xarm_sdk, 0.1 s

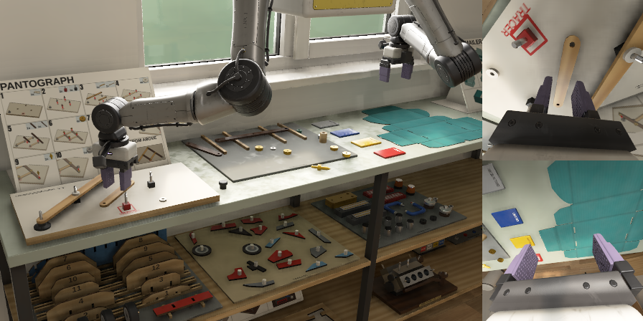R 165 -447 189, 0 0 -100, 0 -100 0, 94. L 36 599 54, 0 0 -100, 73 68 0, 35. Base. Camera -1130 929 600, 80 -47 -38, -50 -87 2
right.set_servo_cartesian([164.7, -446.6, 189.3, -179.9, 0.2, 0.1])
right.set_gripper_position(850)
left.set_servo_cartesian([36.4, 598.8, 53.9, 180.0, -0.1, 133.0])
left.set_gripper_position(321)
base.move(0.0, 0.0, 0.0)

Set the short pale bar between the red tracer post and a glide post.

right.set_servo_cartesian([164.8, -446.8, 189.3, -179.9, 0.2, 0.1])
left.set_servo_cartesian([37.0, 599.6, 37.9, 180.0, -0.1, 133.1])
base.move(0.0, 0.1, 0.0)
